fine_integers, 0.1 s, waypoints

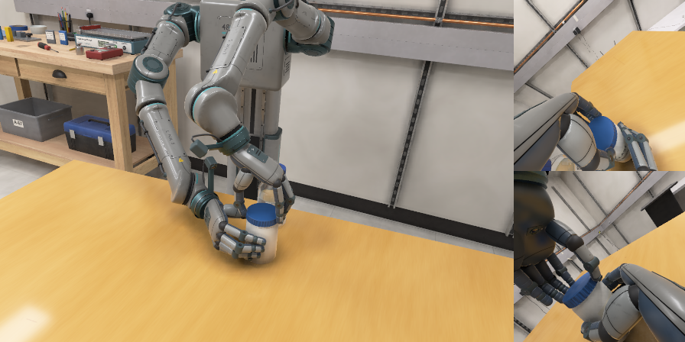R 628 207 56, -7 98 -16, 100 7 1, 55, tips 16 11 123, 21 81 123, 4 81 123, -12 82 120, -28 77 107. L 634 203 108, 0 1 -100, 2 -100 -1, 57, tips 15 -14 122, 20 -86 123, 4 -87 123, -13 -84 120, -28 -84 105. Camera 1238 330 507, -87 -20 -45, -25 97 6
62788,20706,5642,-12645,-13733,-10921,5547,1591,1061,12299,2086,8124,12284,375,8093,12302,-1229,8173,11964,-2761,7744,10725,63384,20339,10778,-31319,-268,-67,5740,1512,-1436,12209,2039,-8613,12294,422,-8740,12342,-1279,-8399,11957,-2790,-8407,10539

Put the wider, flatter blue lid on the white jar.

62733,20772,5591,-12602,-13748,-10855,4073,1807,4646,11198,2016,5928,11989,390,6790,12041,-1219,7762,11960,-2743,7324,10798,63436,20316,10754,-31309,1005,-76,4296,1537,-4190,11500,1944,-7972,12327,560,-6399,11924,-1273,-8358,11957,-2794,-8614,10487
